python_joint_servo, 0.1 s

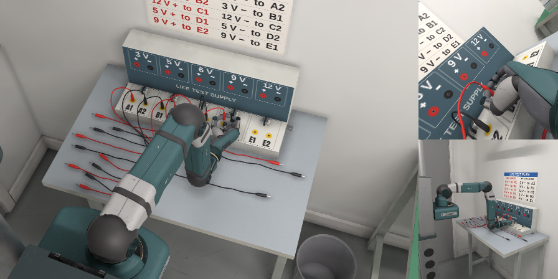R joints 7 79 99 -90 92, 686 -48 90, 87 49 5, 49 -87 0, 0, tips 18 36 106, 19 56 107, 7 46 63. Torso joints 706. Base. Camera -316 -374 1517, 52 20 -83, 36 -93 0
arm.servo_j([0.130, 1.374, 1.720, -1.563, 1.598])
arm.gripper.move(0.000)
arm.move_thumb(0.018, 0.036, 0.106)
arm.move_index(0.019, 0.056, 0.107)
arm.move_middle(0.007, 0.046, 0.063)
torso.move(0.706)
base.move(0.000, 0.000, 0.000)

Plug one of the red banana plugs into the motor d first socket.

arm.servo_j([0.128, 1.357, 1.733, -1.521, 1.557])
arm.move_thumb(0.019, 0.042, 0.103)
arm.move_index(0.020, 0.049, 0.103)
